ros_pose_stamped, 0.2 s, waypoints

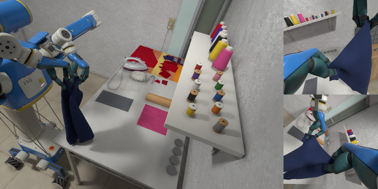R 484 -141 466, 38 -7 -92, 47 87 13, 0, tips 16 35 126, 20 49 125, 4 47 126. L 443 -6 370, 11 -43 -90, -99 -17 -4, 0, tips 15 -38 126, 20 -50 126, 4 -47 125. Base. Camera 843 -543 917, -10 73 -68, 94 29 16
right_pose: {position: {x: 0.4835, y: -0.1410, z: 0.4663}, orientation: {x: 0.250, y: 0.948, z: 0.015, w: 0.195}}
right_gripper: {position: 0.0000}
right_thumb: {thumb_x: 0.0156, thumb_y: 0.0352, thumb_z: 0.1256}
right_index: {index_x: 0.0202, index_y: 0.0487, index_z: 0.1250}
right_middle: {middle_x: 0.0042, middle_y: 0.0473, middle_z: 0.1259}
left_pose: {position: {x: 0.4425, y: -0.0059, z: 0.3704}, orientation: {x: 0.741, y: -0.631, z: 0.185, w: 0.132}}
left_gripper: {position: 0.0000}
left_thumb: {thumb_x: 0.0153, thumb_y: -0.0379, thumb_z: 0.1256}
left_index: {index_x: 0.0205, index_y: -0.0504, index_z: 0.1256}
left_middle: {middle_x: 0.0044, middle_y: -0.0467, middle_z: 0.1254}
base: {forward: 0.0000, left: 0.0000, turn_left: 0.000}

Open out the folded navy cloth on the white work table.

right_pose: {position: {x: 0.4610, y: -0.1530, z: 0.4613}, orientation: {x: 0.386, y: 0.910, z: -0.007, w: 0.153}}
right_thumb: {thumb_x: 0.0164, thumb_y: 0.0574, thumb_z: 0.1177}
right_index: {index_x: 0.0194, index_y: 0.0374, index_z: 0.1207}
right_middle: {middle_x: 0.0050, middle_y: 0.0407, middle_z: 0.1229}
left_pose: {position: {x: 0.4286, y: 0.0056, z: 0.3904}, orientation: {x: 0.736, y: -0.657, z: 0.138, w: 0.092}}
left_gripper: {position: 0.0005}
left_thumb: {thumb_x: 0.0168, thumb_y: -0.0592, thumb_z: 0.1180}
left_index: {index_x: 0.0196, index_y: -0.0376, index_z: 0.1207}
left_middle: {middle_x: 0.0049, middle_y: -0.0414, middle_z: 0.1223}
base: {forward: 0.0002, left: 0.0005, turn_left: -0.001}
